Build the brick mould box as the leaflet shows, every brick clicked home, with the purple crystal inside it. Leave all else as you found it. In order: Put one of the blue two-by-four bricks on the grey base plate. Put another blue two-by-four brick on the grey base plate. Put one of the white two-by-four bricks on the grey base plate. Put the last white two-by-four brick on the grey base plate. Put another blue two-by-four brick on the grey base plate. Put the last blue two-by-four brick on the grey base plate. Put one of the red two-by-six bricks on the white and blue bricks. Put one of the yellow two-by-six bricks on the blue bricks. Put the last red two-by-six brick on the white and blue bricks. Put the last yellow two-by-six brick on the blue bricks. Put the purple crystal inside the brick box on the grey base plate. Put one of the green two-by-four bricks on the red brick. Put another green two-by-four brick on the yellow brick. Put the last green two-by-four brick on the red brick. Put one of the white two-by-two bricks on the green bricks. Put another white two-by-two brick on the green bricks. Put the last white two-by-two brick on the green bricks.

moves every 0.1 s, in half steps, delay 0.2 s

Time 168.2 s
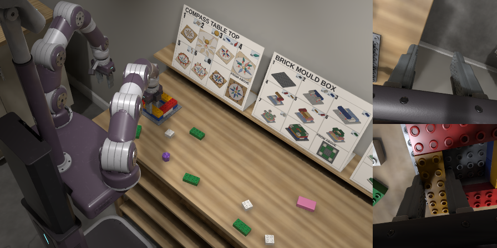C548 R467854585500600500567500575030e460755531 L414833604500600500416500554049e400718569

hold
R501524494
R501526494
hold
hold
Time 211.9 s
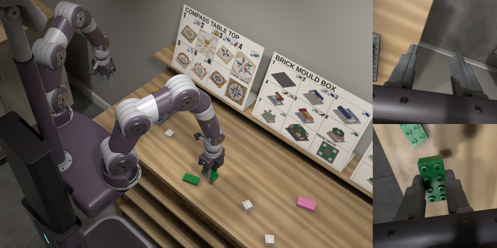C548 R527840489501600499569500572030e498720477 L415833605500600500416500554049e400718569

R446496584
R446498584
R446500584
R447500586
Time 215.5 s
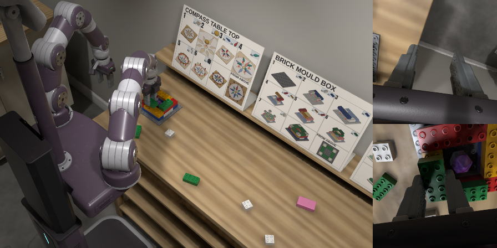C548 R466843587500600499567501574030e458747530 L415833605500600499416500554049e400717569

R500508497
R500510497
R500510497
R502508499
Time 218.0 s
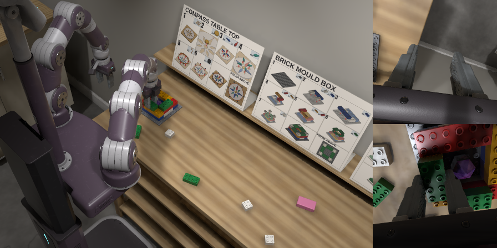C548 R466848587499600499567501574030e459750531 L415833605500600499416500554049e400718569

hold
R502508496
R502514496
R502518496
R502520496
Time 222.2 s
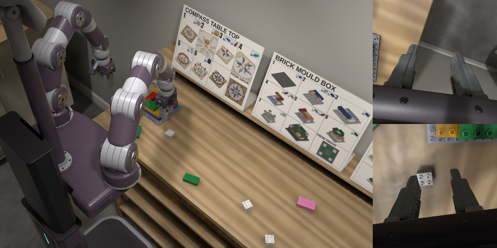C548 R485839563500600500552500586044e469732518 L415833605500600499416500554049e400718569

R563498417499474498500 L517502472500494500500
R564496419499474498500 L521502464500492500500
R563496417499474498500 L526504458502490499500
R562498416499474498500 L528506454502488499500
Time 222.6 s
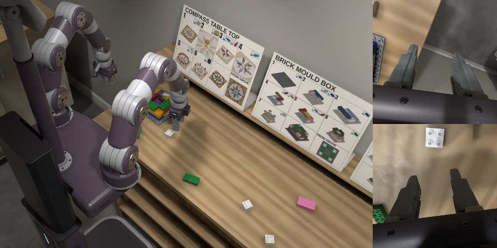C548 R499839546499600500534500594044e477727510 L417833601500600499414500551049e401717568

R561498418499474498500 L528504451500488500500
R559498422499474498500 L529502453500488500500
R559498422499474498500 L529504453500488500500
R562500420499474498500 L528504451499488498500
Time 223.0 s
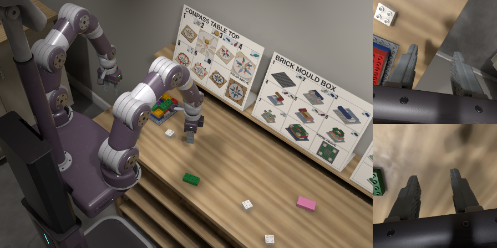C548 R512839530500600500515500599044e486724501 L424834592500600500410500543049e405716563

R562500420499474498500 L530504450499488498500
R561500418497474500500 L531506451500488500500
R560502420497474500500 L531506451500490500500
R560502420499476498500 L531504451499490498500
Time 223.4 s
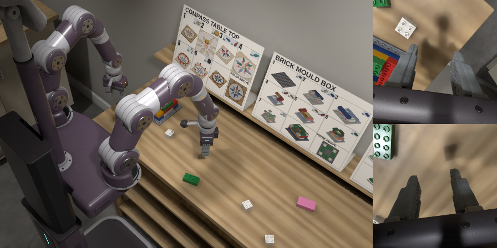C548 R525839513500600500496500600044e494723491 L430836582500600500406500535049e410716558

R558502421499476498500 L531504451499488498500
R558504421499474498500 L531504451499488498500
R560504420499474498500 L529506453499488498500
R558504418499474498500 L531508454499488498500
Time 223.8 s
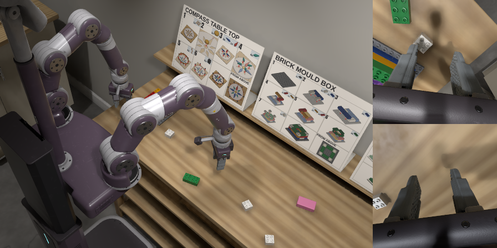C548 R540840495499600500475500597044e503725479 L439837570499600501403499526049e417716552

R558502418499474498500 L530516457499488498500
R560500420499474498500 L530524460499488498500
R561500418499480498500 L526534468499490498500
R561500418499486498500 L522540476499494498500
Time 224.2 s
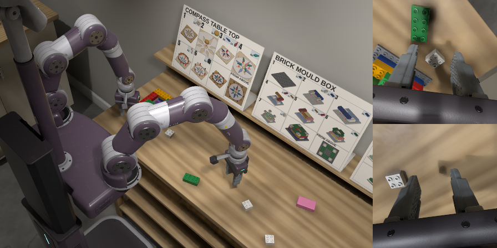C548 R551841480499600501459499591044e509728471 L445840562500600500402500518049e421718548

R551508431 L515540484
R539518448498498497500 L510536490
R523526470 L506528495
R509528488 L505520496
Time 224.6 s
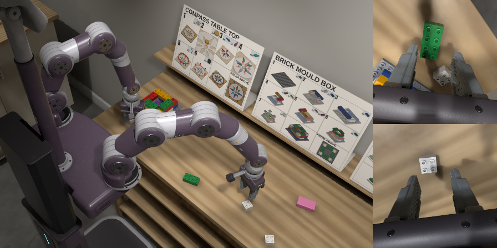C548 R563842464499600501451499587044e515733462 L450848557500600500401500514049e428724547

R499520498 L502510499
hold
hold
hold
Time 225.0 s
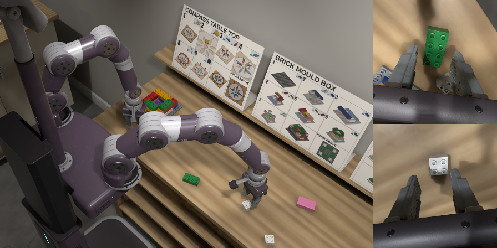C548 R565847462500600500451500587044e518739460 L451852557500600500401500514049e431729547

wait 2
R497498502
hold
R497496502 L496500501
hold
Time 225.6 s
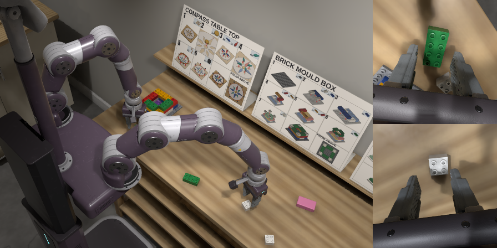C548 R565847462501600500451500587044e518739460 L451852557500600500401500514049e431729547

hold
L498506501
L501514502
L500524503
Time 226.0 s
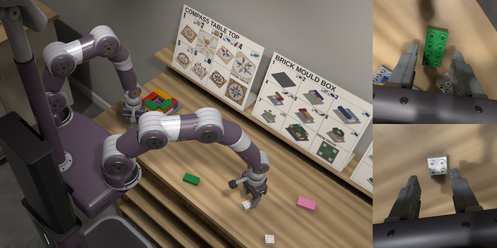C548 R565847462501600500451500587044e518738460 L451852557500600500401500514049e431729547

L500528503
L497526502
R497498500 L496520501
hold
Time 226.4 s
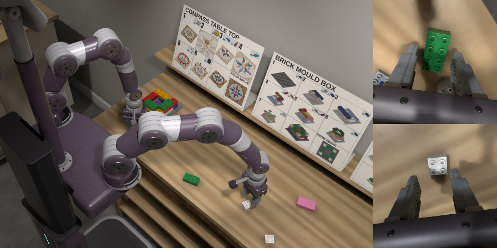C548 R565847462501600500451500587044e518738460 L451857557500600500401500514049e433733549

hold
hold
hold
L498500501501500502460
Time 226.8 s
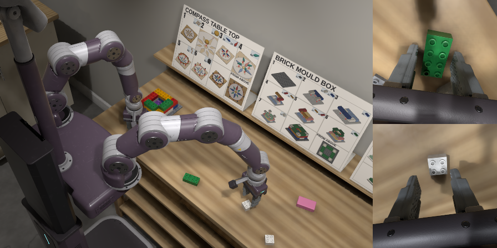C548 R565847462501600500451500587044e518738460 L451860558500600500401500514049e434735549

L498500501501500502460
L497498500500500500466
hold
hold
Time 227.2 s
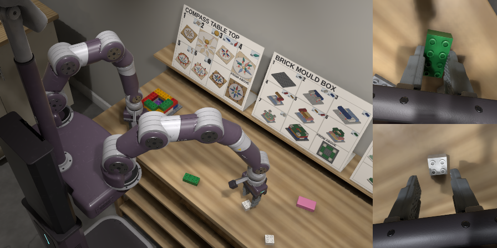C548 R565847462501600500451500587044e518739460 L451860558499600500401499514031e435735549

hold
L497484500
L497466500500498500500
L499448498500492500500
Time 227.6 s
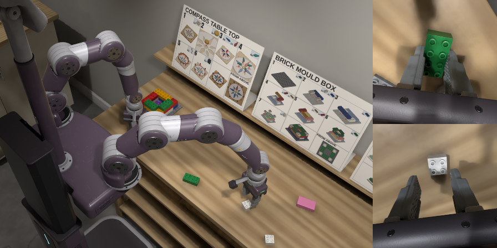C548 R565847462501600500451500587044e518739460 L451860558499600500401499514031e435735549

L500436500500482500500
L504430509500472500500
L514432522500466500500
L529452545500462500500
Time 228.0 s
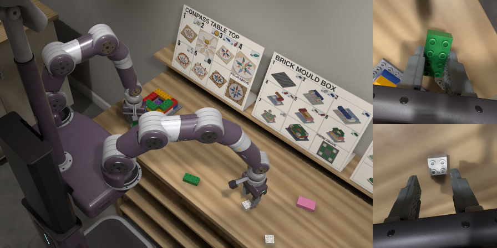C548 R565847462500600500451500587044e518739460 L451848558500600501400500505031e430727547

L541476564498462501500
L547490572500462500500
L548492574502462499500
L546492573502462499500
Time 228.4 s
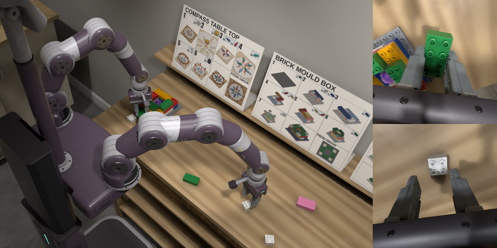C548 R565847462501600500451500587044e518739460 L458840568499600499403499478031e428722549

L546492573502462499500
L546492573502462499500
L547494575502460499500
L547494575502460499500
